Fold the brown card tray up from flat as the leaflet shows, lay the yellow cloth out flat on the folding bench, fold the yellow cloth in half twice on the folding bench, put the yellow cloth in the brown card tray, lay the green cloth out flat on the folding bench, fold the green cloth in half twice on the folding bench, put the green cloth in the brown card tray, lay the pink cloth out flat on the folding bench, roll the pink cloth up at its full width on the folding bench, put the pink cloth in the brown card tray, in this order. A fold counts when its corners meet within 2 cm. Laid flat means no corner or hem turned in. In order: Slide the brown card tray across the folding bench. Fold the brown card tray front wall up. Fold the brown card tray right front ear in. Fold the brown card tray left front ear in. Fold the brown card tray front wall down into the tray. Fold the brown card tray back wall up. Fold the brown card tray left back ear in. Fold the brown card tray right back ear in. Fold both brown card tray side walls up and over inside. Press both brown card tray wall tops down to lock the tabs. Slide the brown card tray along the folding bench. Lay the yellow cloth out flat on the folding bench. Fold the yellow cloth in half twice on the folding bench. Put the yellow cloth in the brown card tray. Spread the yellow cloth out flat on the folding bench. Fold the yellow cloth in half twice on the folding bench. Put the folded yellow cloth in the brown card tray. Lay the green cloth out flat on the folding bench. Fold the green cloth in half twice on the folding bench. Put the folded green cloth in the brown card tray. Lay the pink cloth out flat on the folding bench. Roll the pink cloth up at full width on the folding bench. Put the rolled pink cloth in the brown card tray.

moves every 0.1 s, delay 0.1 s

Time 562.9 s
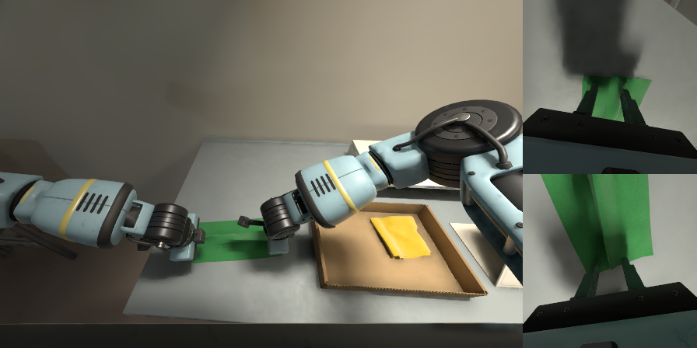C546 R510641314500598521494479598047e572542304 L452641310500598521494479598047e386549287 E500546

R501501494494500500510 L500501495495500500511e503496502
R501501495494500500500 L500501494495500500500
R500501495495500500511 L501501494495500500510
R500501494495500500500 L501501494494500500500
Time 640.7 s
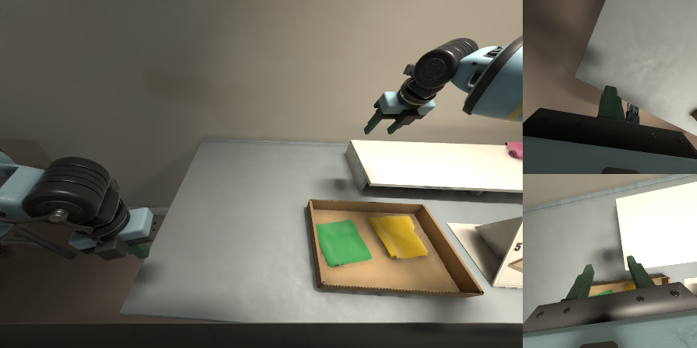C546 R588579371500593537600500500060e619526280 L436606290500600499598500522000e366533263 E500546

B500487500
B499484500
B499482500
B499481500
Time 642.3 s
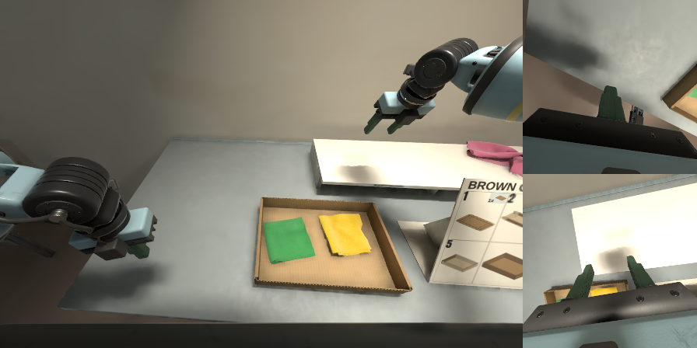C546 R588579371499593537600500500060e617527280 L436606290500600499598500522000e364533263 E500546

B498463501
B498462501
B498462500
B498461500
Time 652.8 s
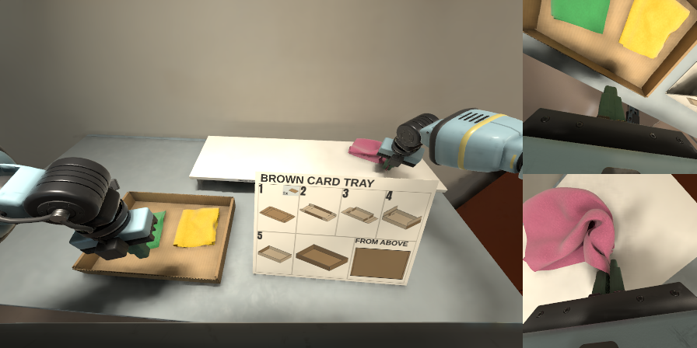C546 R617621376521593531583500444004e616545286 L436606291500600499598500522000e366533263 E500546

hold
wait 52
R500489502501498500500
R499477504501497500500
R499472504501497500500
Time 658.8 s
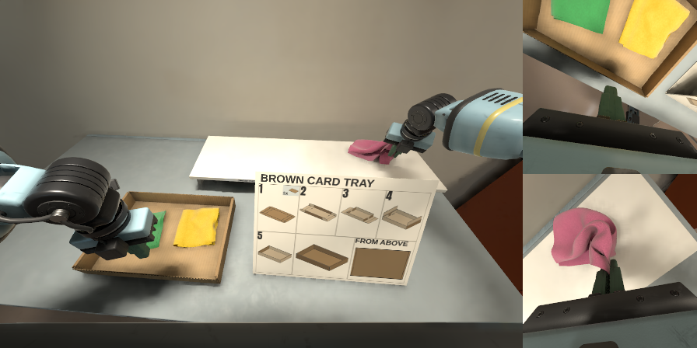C546 R617606378519592535586502449004e618540284 L436606291500600499598500522000e366533263 E500546

R498473504501497500500
R495470504502496500500
R493467504503495500500
R492467503503494500500
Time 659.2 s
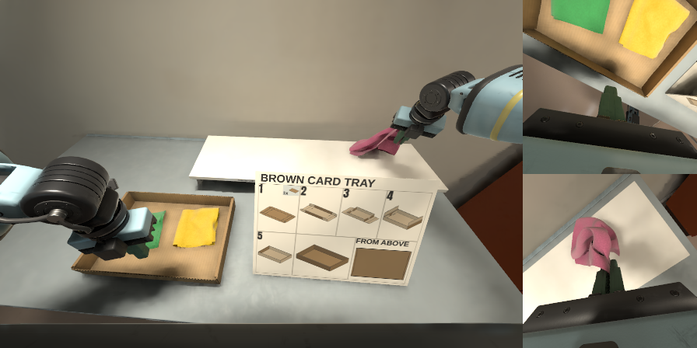C546 R615593380517591539589503454004e618534283 L436605290500600500598500522000e366532263 E500546

R492467502503494500500
R492467502502494500500e500486496
R492466502502494500500e499485496
R491466502503494500500e499486496
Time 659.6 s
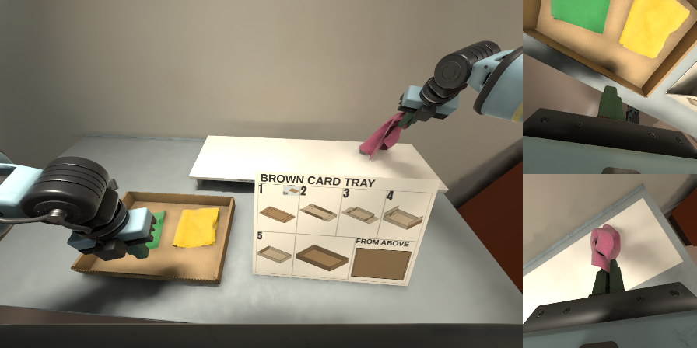C546 R612578381513589544593505463004e619529281 L436605290500600499598500522000e366532263 E500546

R492466503503494500500
R493466503503494500500
R493470502502494500500
R492467500503494499500
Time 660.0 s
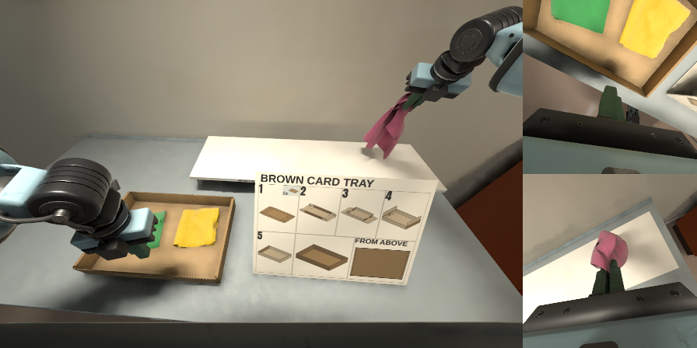C546 R608564382509587549596506472004e618524280 L436606291500600499598500522000e366533263 E500546

R492470498503494498500
R492472497503495498500
R491474497503495499500
R491473497503495499500e499488495
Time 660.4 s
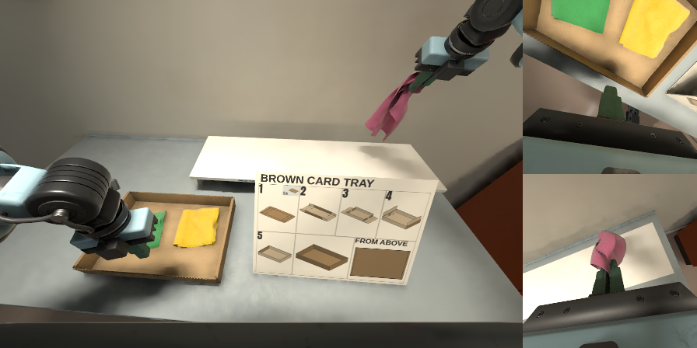C546 R605550382506584553598505481003e618520279 L436606291500600499598500522000e366533263 E500546

R491473496503495498500e498487495
R490472496503495498500e498489496
R491473496502495498500e497491497
R490469496503495498500e497488496
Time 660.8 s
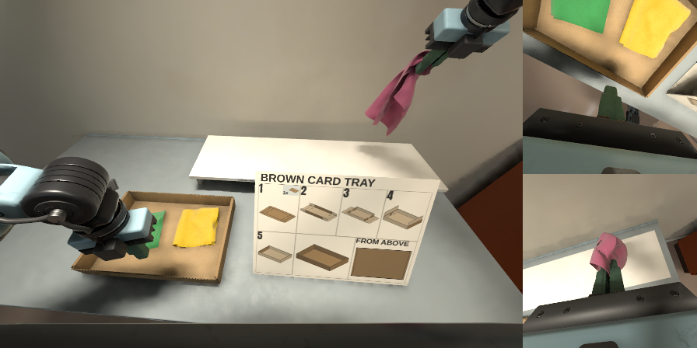C546 R601538379504582557599503488003e618515277 L436605290500600500598500522000e366533263 E500546

R490476495502495498500e497491497
R489470496503494498500
R491475497502495498500
R494481498
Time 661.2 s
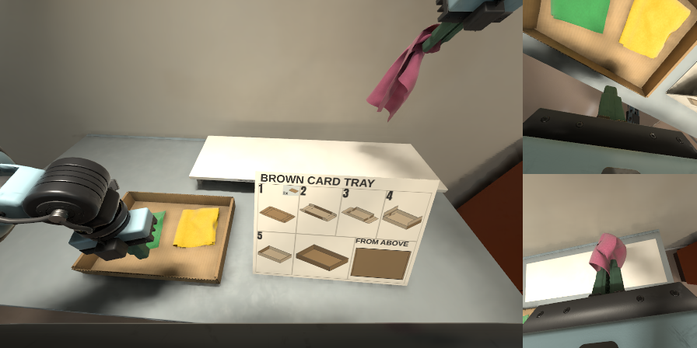C546 R596525378502579561600500497003e616510275 L436605290500600499598500522000e366533263 E500546

hold
hold
hold
hold
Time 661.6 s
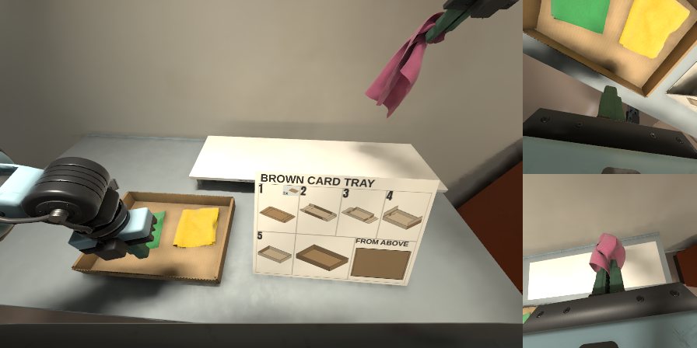C546 R595522377502579561600500498003e615509275 L436605290500600499598500522000e366533263 E500546

hold
hold
hold
hold
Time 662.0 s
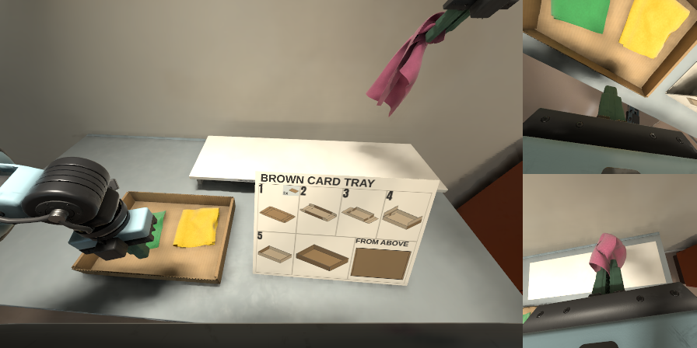C546 R595522377502579561600500498003e615509275 L436605290500600499598500522000e366533263 E500546

hold
hold
hold
hold
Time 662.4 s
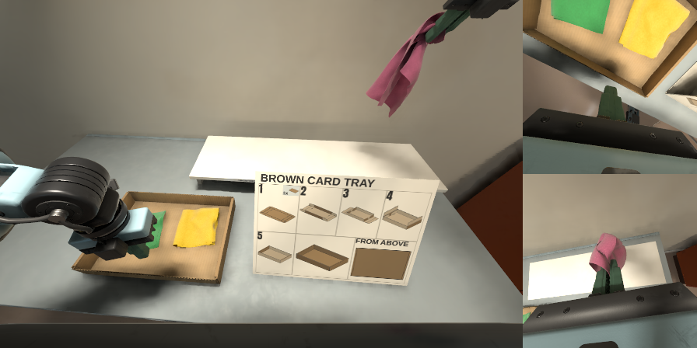C546 R595523377502579561600500498003e615509275 L436605290500600499598500522000e366533263 E500546

hold
hold
hold
hold
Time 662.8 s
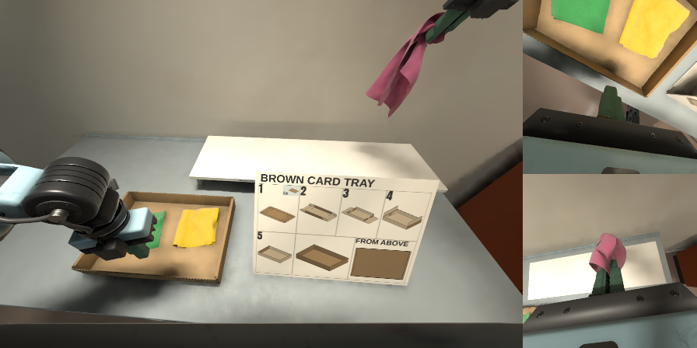C546 R595523377502579561600500498003e615509275 L436605290500600499598500522000e366533263 E500546

hold
hold
hold
hold
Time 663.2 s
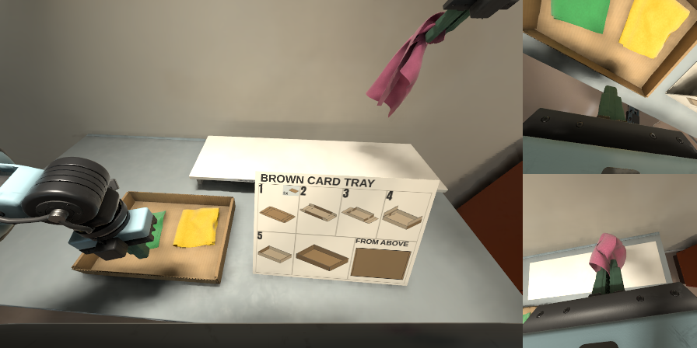C546 R595523377502579561600500498003e615509275 L436605290500600499598500522000e366533263 E500546

hold
hold
hold
hold
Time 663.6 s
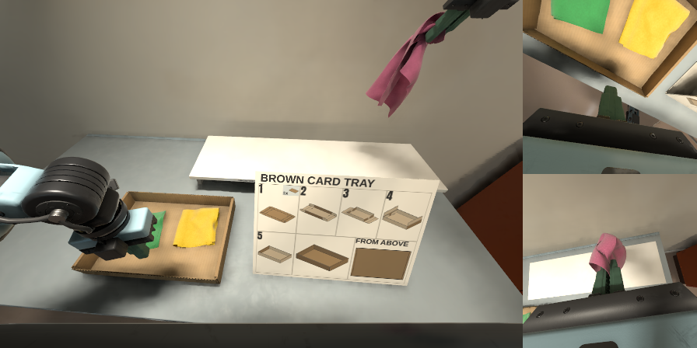C546 R595523377502579561600500498003e615509275 L436605290500600499598500522000e366533263 E500546

hold
hold
B500501500
B500503500
B500505500
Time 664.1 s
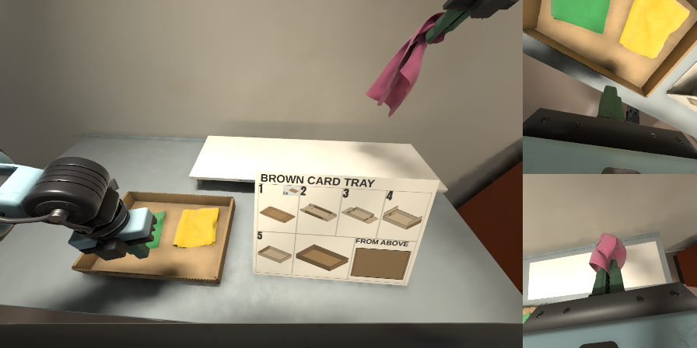C546 R595523377502579561600500498003e615509275 L436605290500600499598500522000e366533263 E500546

B500507500
B501509500
B501511500
B501513500
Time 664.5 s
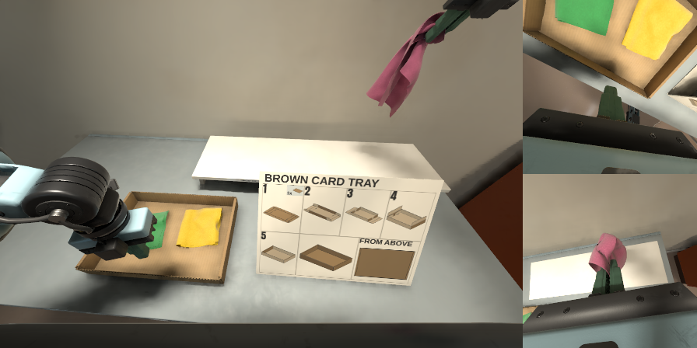C546 R595523377502579561600500498003e615509275 L436605290500600500598500522000e366533263 E500546

B501515500
B501517500
B501519500
B501521500
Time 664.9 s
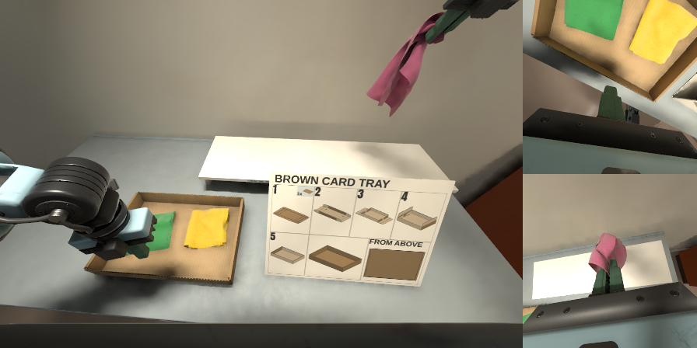C546 R595523377502579561600500498003e615509275 L436605290500600499598500522000e366533263 E500546

B501522500
B501524500
B501526499
B501527499
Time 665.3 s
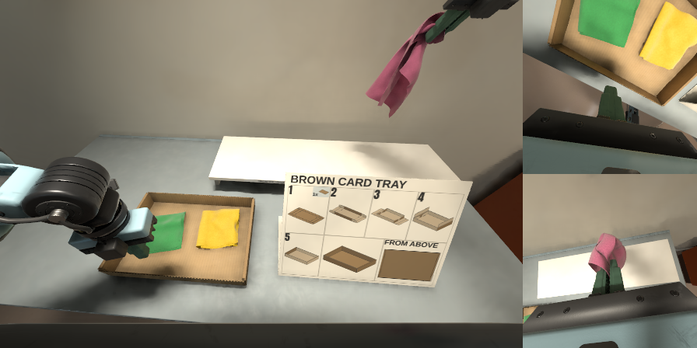C546 R595523377502579561600500498003e615509275 L436605290500600499598500522000e366533263 E500546

B502528500
B502530500
B502532500
B502532500
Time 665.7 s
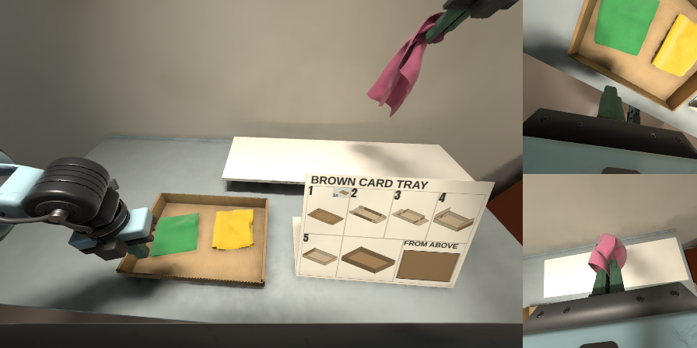C546 R595523377501579561600500498003e614509275 L436605290500600499598500522000e366533263 E500546

B502533500
B501535500
B501536500
B502537500
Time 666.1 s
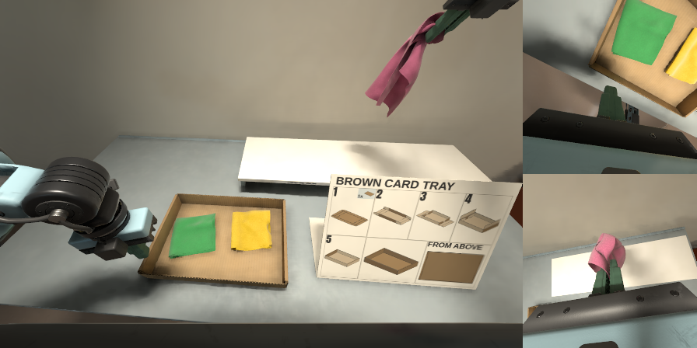C546 R595523377502579561600500498003e615509275 L436605290500600499598500522000e366532263 E500546

B502537499
B502538499
B502539500
B502539500
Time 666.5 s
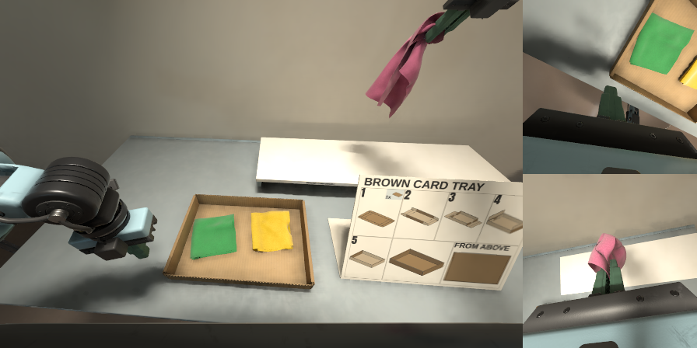C546 R595523377502579561600500498003e615509275 L436605290500600499598500522000e366532263 E500546

B502539500
B502539500
B502539500
B503540500
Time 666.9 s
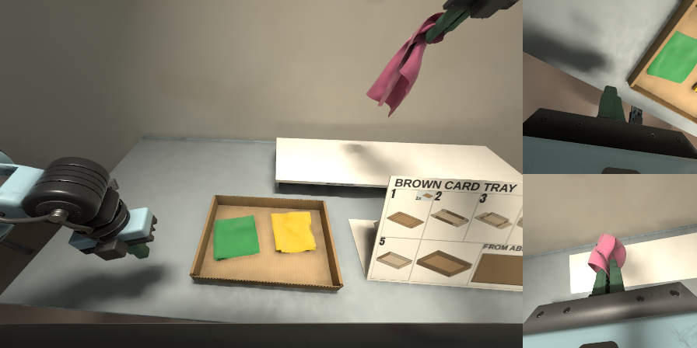C546 R595523377502579561600500498003e615509275 L436605290500600499598500522000e366533263 E500546

B503540500
B502539499
B502539499
B502539500
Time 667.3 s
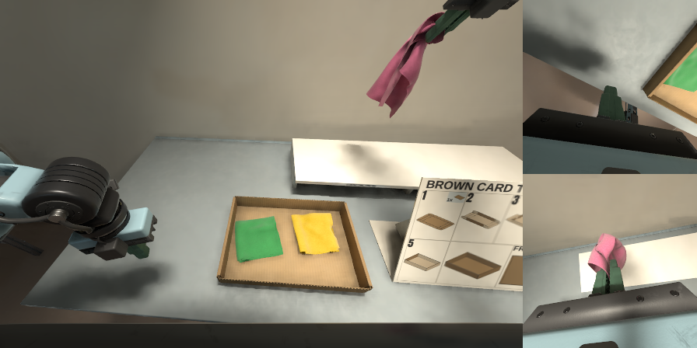C546 R595523377502579561600500498003e615509275 L436606290500600499598500522000e366532263 E500546

B502539500
B502537500
B502536500
B502536500
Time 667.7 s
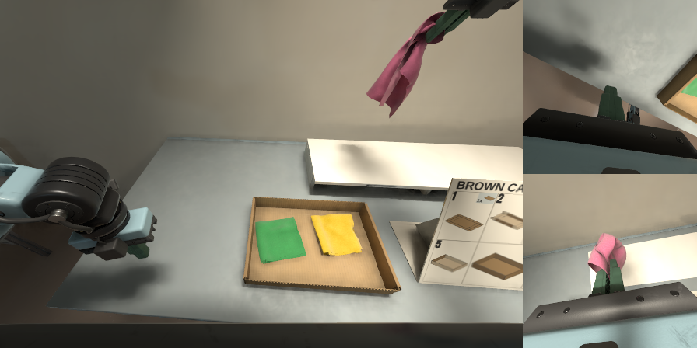C546 R595522377502579561600500498003e615509275 L436606290500600499598500522000e366532263 E500546

B502535500
B502535500
B501533499
B501532499
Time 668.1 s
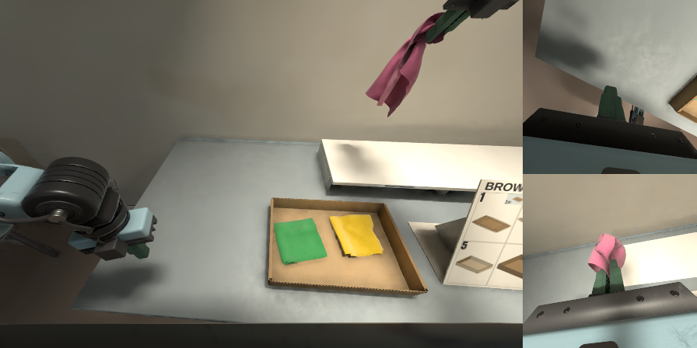C546 R595523377502579561600500498003e615509275 L436605290500600499598500522000e366533263 E500546

B502531500
B502530500
B501528500
B501526500
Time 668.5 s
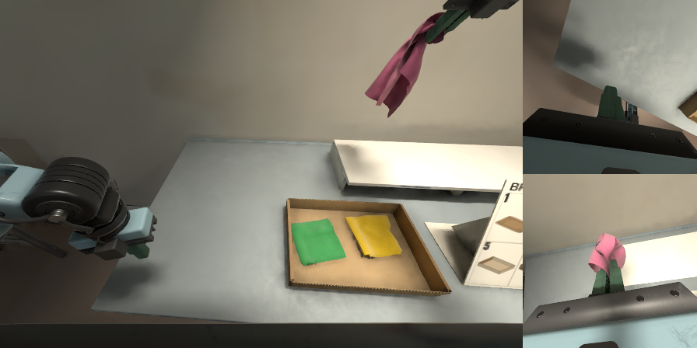C546 R595523377502579561600500498003e615509275 L436605290500600499598500522000e366533263 E500546

B502525500
B502523500
B501522500
B501520500
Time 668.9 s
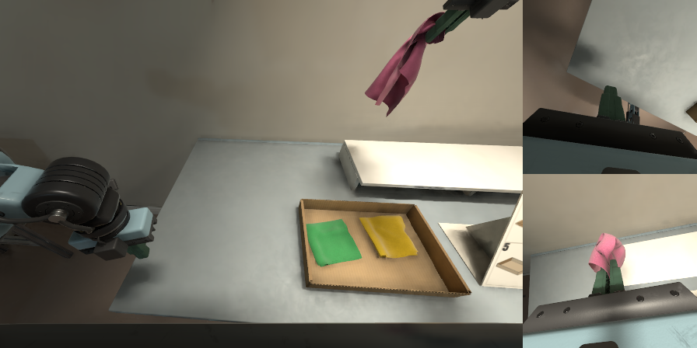C546 R595522377502579561600500498003e615509275 L436605290500600500598500522000e366533263 E500546

B501518500
B501516500
B500514500
B500512500
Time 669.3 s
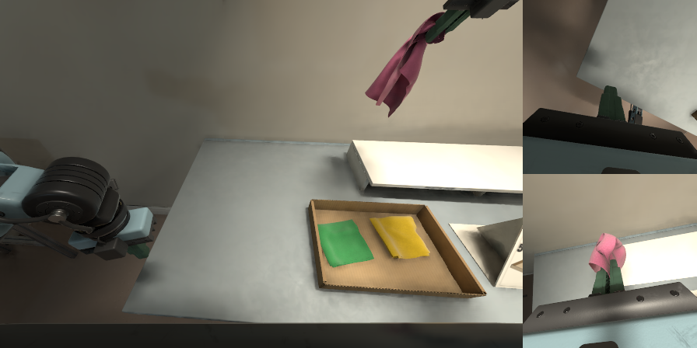C546 R595522377502579561600500498003e615509275 L436605290500600499598500522000e366533263 E500546

B501510500
B501509500
B500507500
B500504500
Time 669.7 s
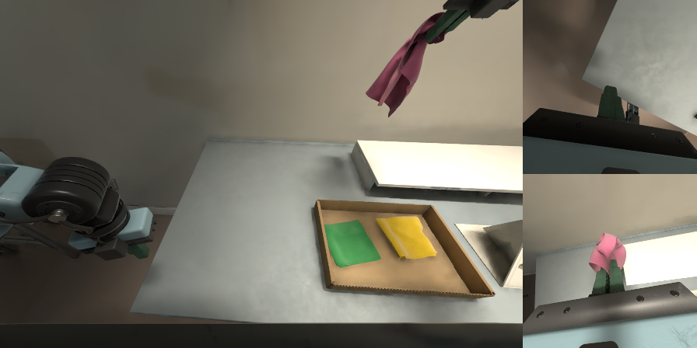C546 R595522377502579561600500498003e615509275 L436605290500600499598500522000e366533263 E500546

hold
hold
hold
hold
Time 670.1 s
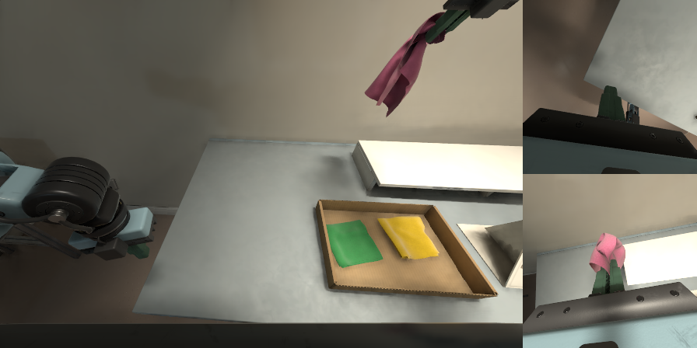C546 R595523377502579561600500498003e615509275 L436605290500600499598500522000e366533263 E500546

hold
hold
hold
hold
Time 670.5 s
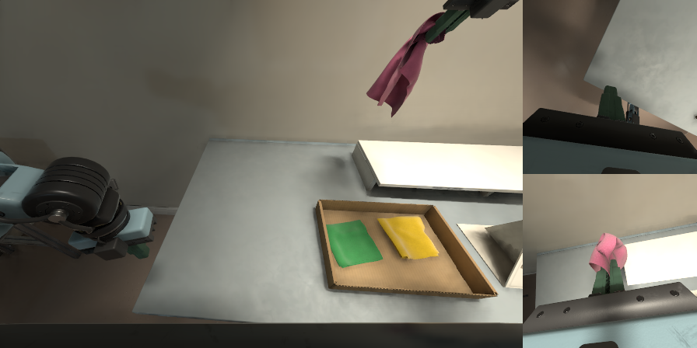C546 R595522377502579561600500498003e615509275 L436605290500600499598500522000e366533263 E500546

R488502494
R476503488499500500500
R471503486498500500500
R470503486
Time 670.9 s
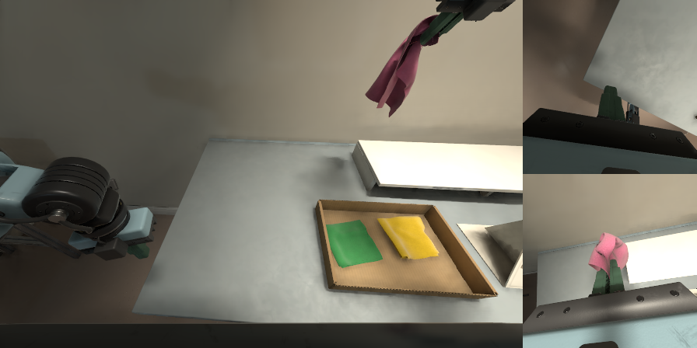C546 R590523375502579561600500498003e615508275 L436605290500600499598500522000e366532263 E500546

R471504486499499500500
R472504485498499500500e497493498
R472504485e495492499
R471503485498500501500e495494500
